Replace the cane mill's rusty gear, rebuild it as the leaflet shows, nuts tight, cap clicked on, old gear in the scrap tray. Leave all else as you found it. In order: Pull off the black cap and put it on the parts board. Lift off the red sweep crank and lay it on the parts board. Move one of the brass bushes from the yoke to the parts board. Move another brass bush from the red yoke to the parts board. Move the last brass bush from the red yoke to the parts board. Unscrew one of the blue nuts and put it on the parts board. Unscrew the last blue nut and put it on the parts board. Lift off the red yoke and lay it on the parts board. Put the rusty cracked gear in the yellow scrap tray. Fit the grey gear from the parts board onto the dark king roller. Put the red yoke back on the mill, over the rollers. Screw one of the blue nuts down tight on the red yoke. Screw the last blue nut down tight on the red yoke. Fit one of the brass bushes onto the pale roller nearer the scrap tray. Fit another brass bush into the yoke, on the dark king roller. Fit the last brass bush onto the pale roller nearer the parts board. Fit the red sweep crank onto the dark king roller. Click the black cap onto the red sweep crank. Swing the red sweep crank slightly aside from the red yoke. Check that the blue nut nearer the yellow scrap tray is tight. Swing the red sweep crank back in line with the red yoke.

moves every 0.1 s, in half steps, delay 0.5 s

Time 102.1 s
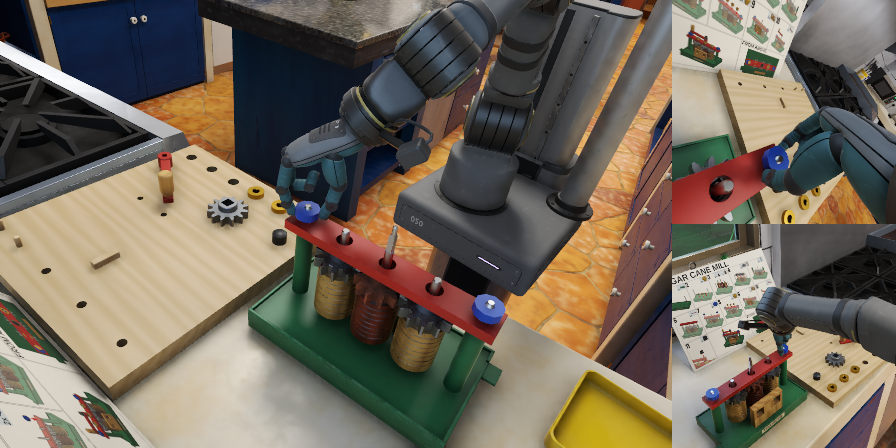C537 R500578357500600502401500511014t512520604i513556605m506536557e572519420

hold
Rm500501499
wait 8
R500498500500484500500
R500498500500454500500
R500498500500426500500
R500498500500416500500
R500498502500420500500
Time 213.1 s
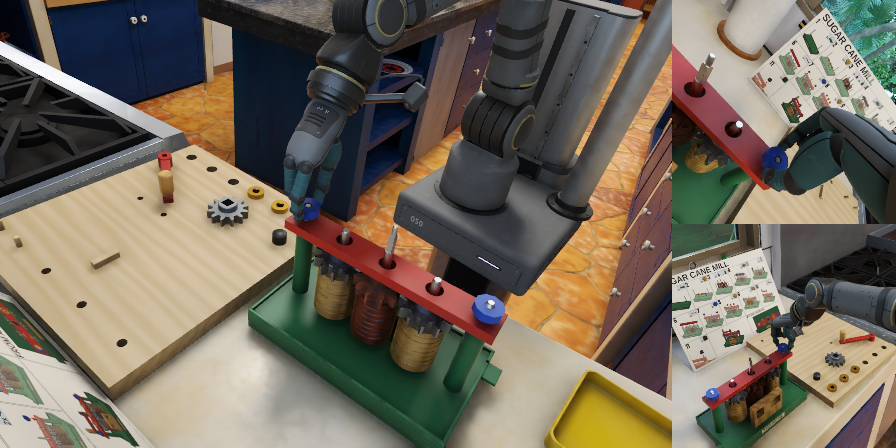C537 R501577358499600501450500413014t513520604i513557606m506537553e571516431

R500500500500412500500
R500500500500416498500
R500500500500428498500
R498500502500454500500
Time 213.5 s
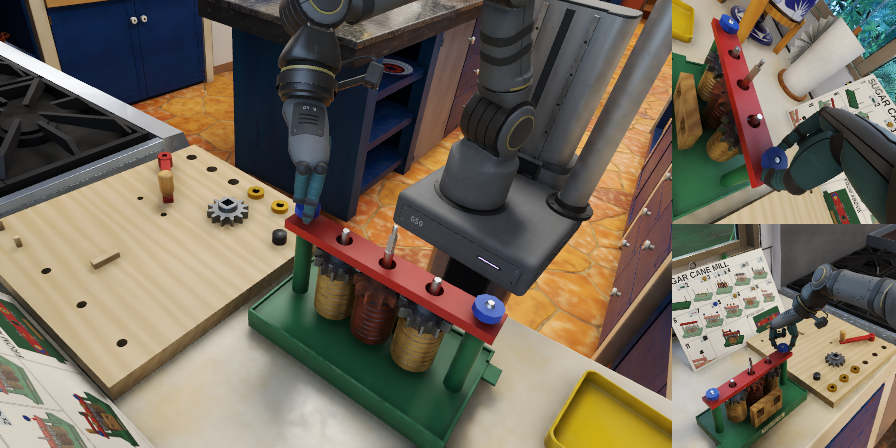C537 R500577358499600500508500400014t513520604i513556606m506537553e561519427

hold
hold
hold
R500498500500500500500
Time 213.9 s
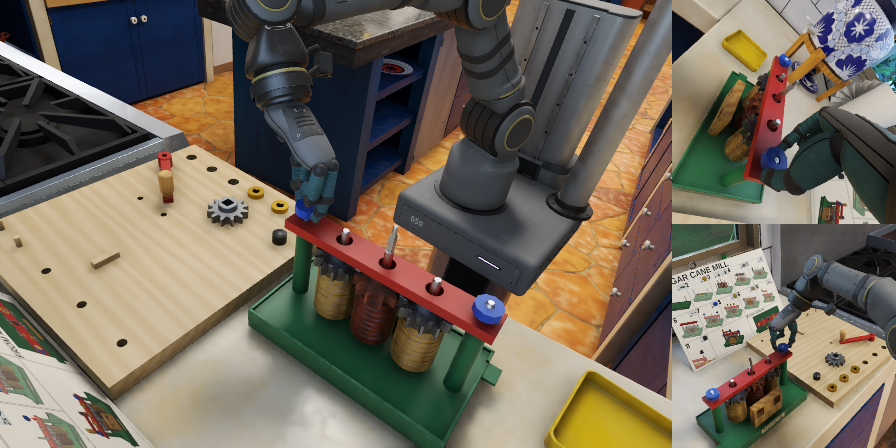C537 R500577358499600499558500418014t514520604i513556606m506537553e549527421

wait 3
R498496500
hold
hold
R500500500
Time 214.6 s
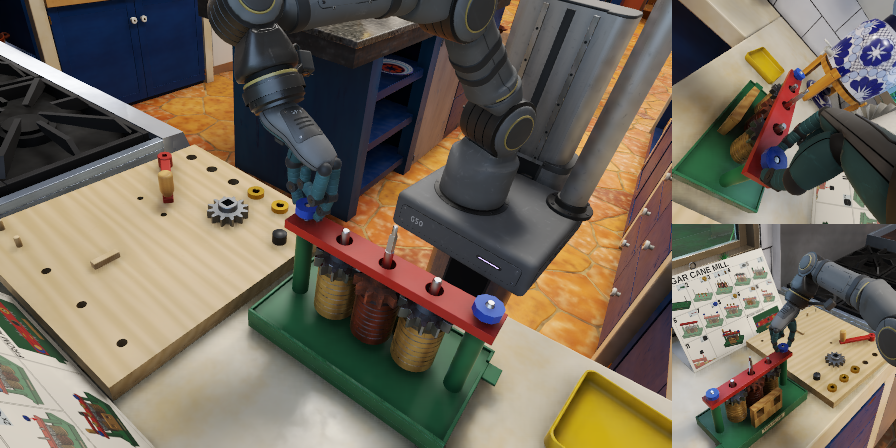C537 R500577358499600499569500427014t514520604i513556606m506537553e544531419

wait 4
Rt498512497
hold
hold
hold
Rt500512498
hold
hold
hold
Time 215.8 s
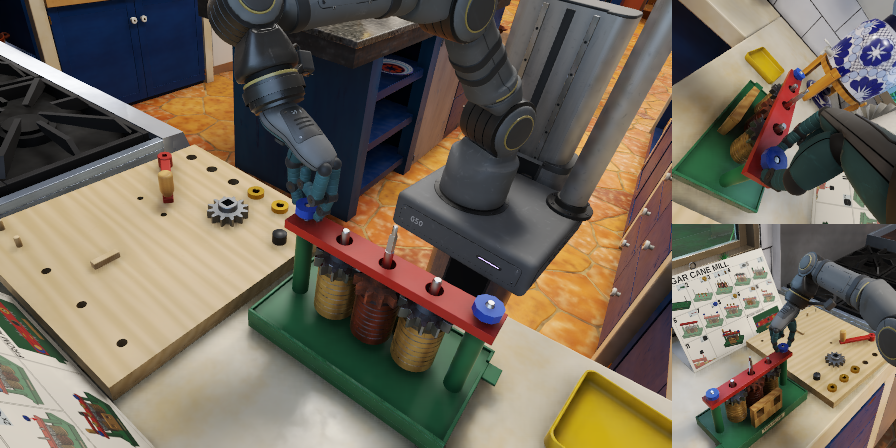C537 R500577358499600499569500427014t513520604i513556606m506537553e544531418

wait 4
Rt500507499i500493498
Rt500501500i500499500
Rt500499500i500501500
Rt500499500i501502500
Rt500498500i501502500
Rt500497500i500503500
Rt500496500i500505500m500499503
Rt499498499i499504499m500499506
Rt499500499m500499506
Ri499500500m499500505
Rt500501500m499500504
hold
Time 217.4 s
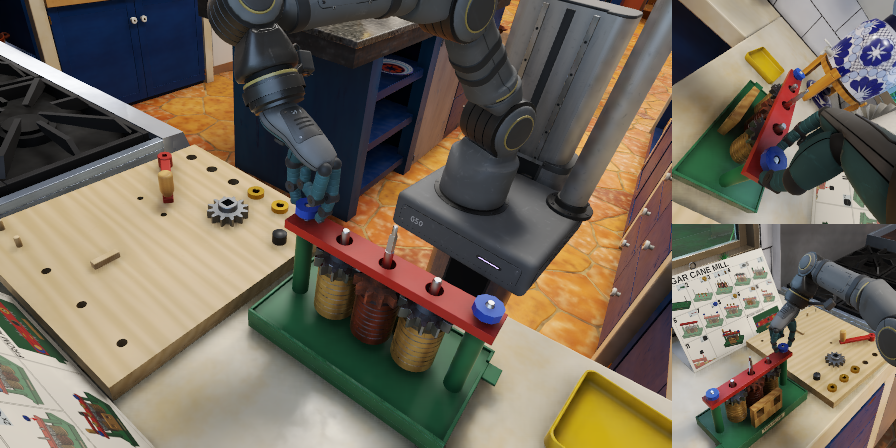C537 R500577358499600499569500427019t514517605i514559606m506537553e544531418

hold
hold
hold
hold
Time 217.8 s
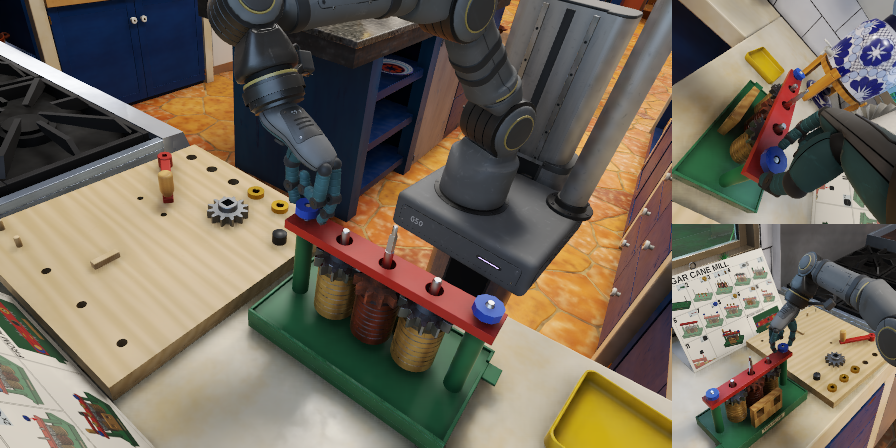C537 R500577358499600499569500427021t513515604i513563605m506536559e544531418

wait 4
R500500500500512500500
R500500502500536500500
R500498502500560500500
R499498504500572500500
R500498502500576500500
R500500502500576500500
R500498502500576500500
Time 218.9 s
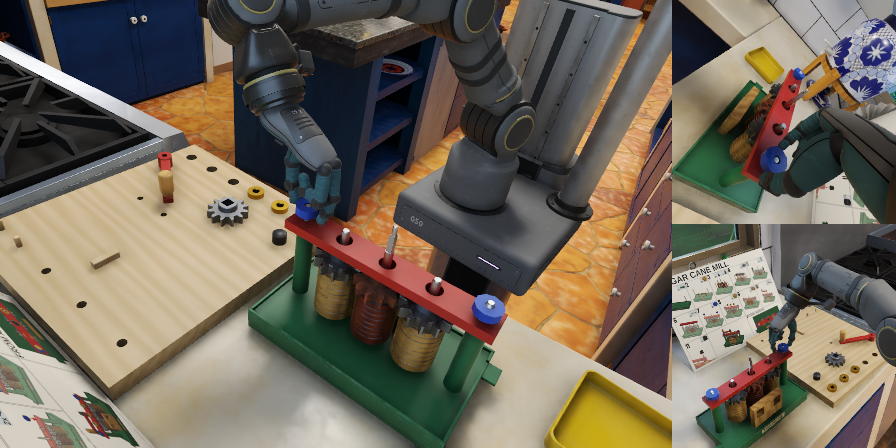C537 R500577358499600499568500427021t513516604i513563606m505536562e544531419

R500498502500576502500
R500498500500574502500
R500500500500574500500
R500500500500574500500
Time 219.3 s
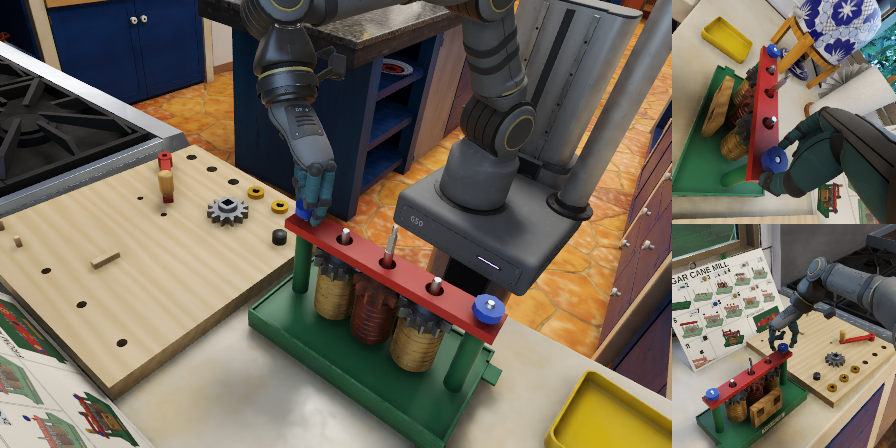C537 R500577358499600499534500406021t513516604i513563606m505536562e553524424

R498498500500576500500
R498498500500574502500
R498498500500568500500
R498500500500562500500
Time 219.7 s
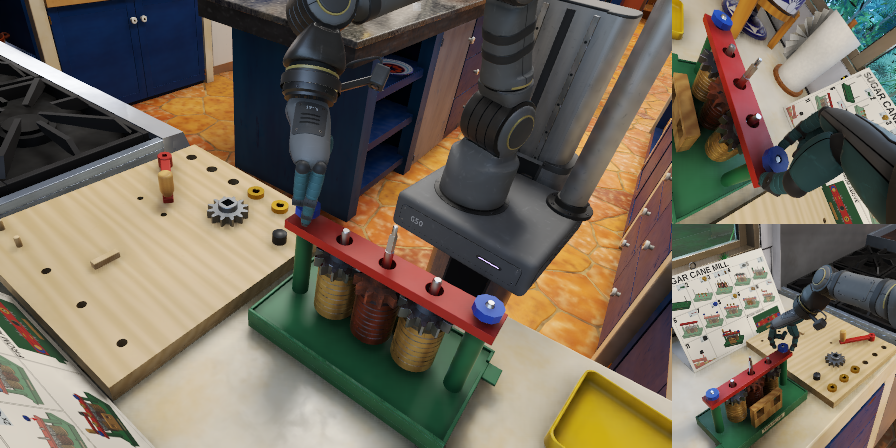C537 R501577358498600500488500401021t513516604i513563606m505536562e564518428

R500500500500558500500
R500500500500562500500
R498498500500568500500
R496498499500574500500
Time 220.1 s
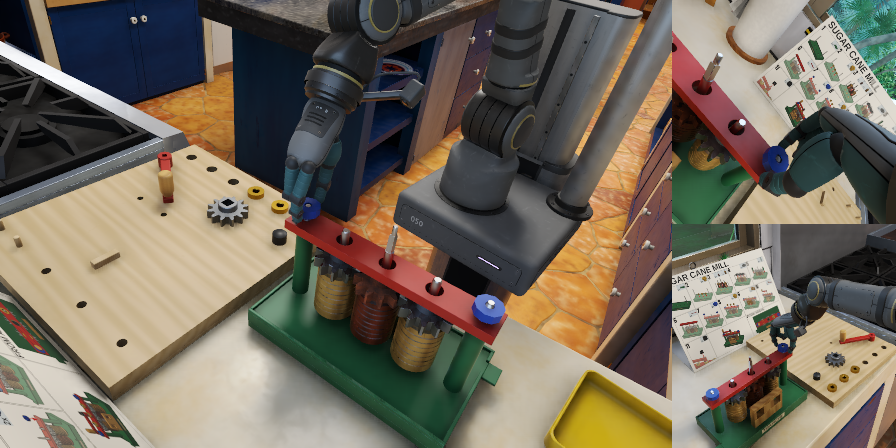C537 R501577358499600501446500416021t513516604i513563606m505536562e571516431

R496500497500576502500
R498500500500576502500
R498500500500576500500
R498498500500576500500
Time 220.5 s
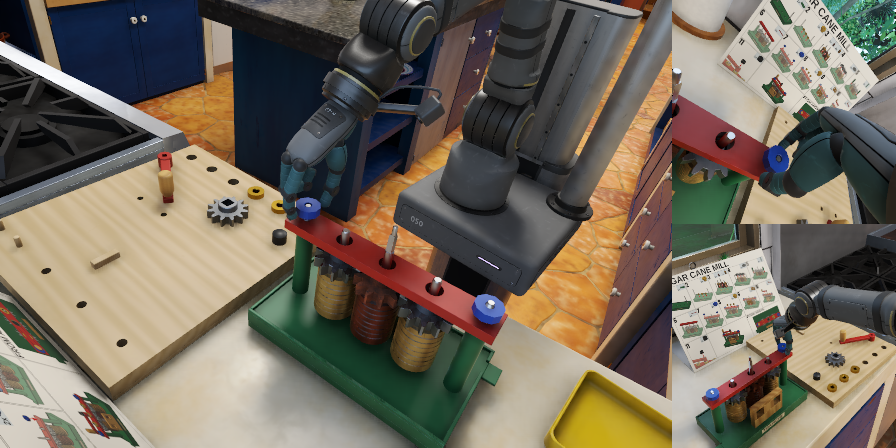C537 R501577358499600501422500438021t513516604i513563606m505536562e573516431

R498500500500576500500
R498500500502576500500
R498500500502576500500
R500500500502576500500
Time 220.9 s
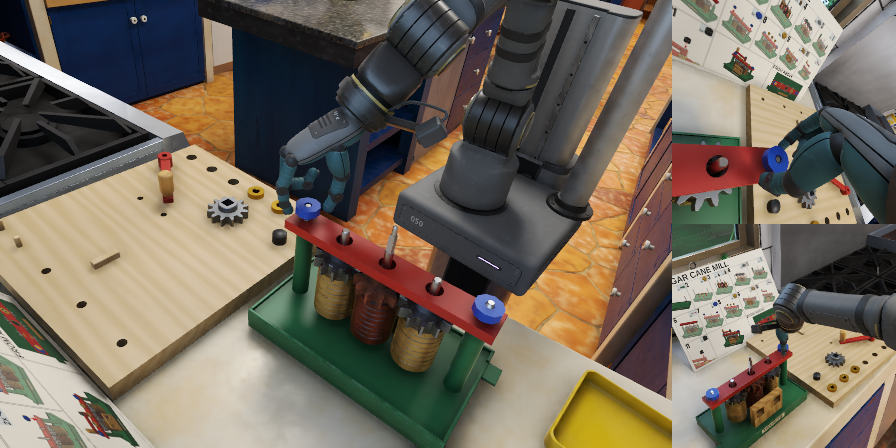C537 R501577357500600502401500483021t513516604i513563606m505536562e572517426

R500500500500576500500
R500500500500562500500
R498500500500538500500
hold
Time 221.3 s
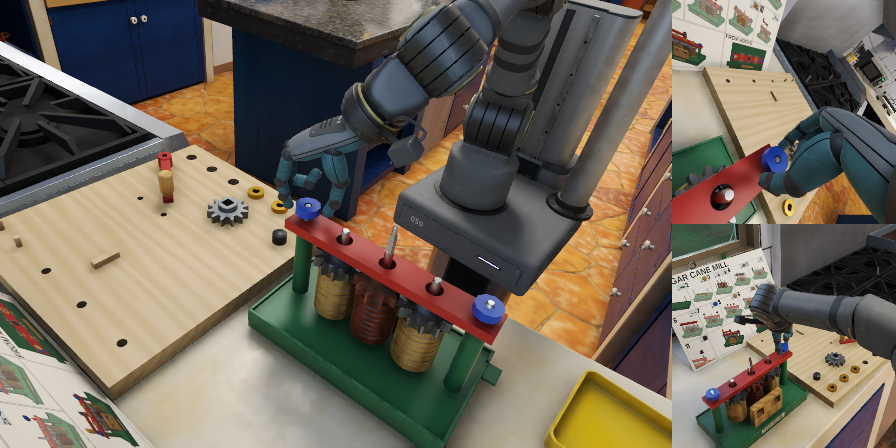C537 R500577357500600502404500529021t513516604i513563606m505536562e569520417

hold
R500500502
hold
hold
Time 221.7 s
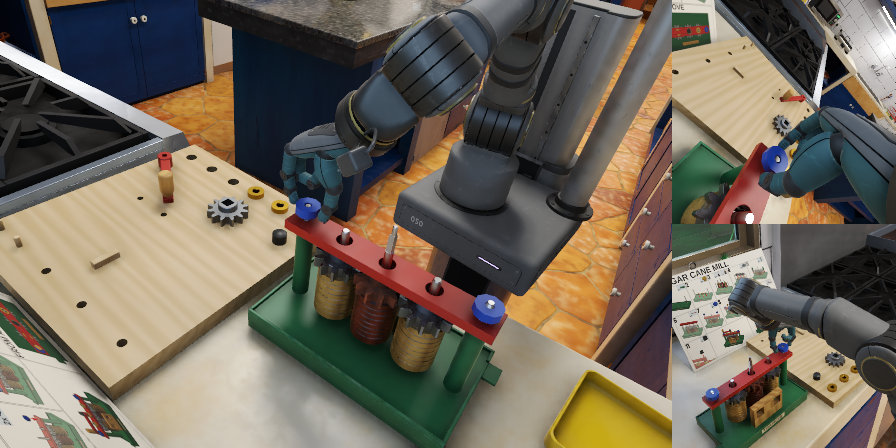C537 R500577357501600501424500565021t513516604i513563606m505536562e564527407

hold
Rt500504500i500493499
hold
Rt500504500i500493499
Rt499504500i500499500
hold
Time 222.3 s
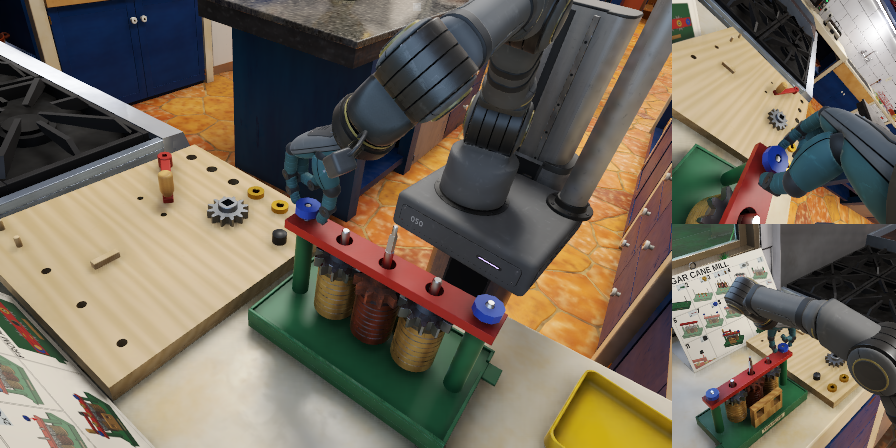C537 R500577357501600502431500573021t513516604i513563606m505536562e564528405

Rt500501500i501497500
Rt500505499i501492499m500501499
Rt501509498i502488497m500500497
Ri502488497
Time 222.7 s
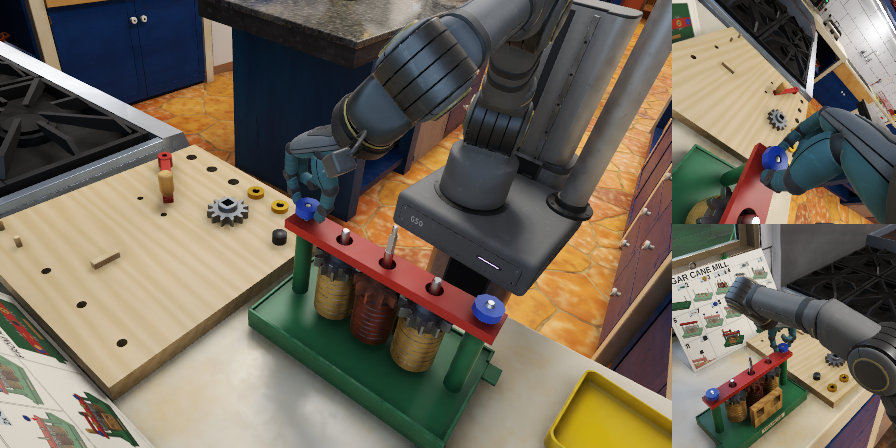C537 R500577357501600502431500573016t513519604i512559605m505536562e564528405

Rt501511498i502487497m500500497
Ri501487497m500500497
hold
Rm500500497
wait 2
Rm500501498
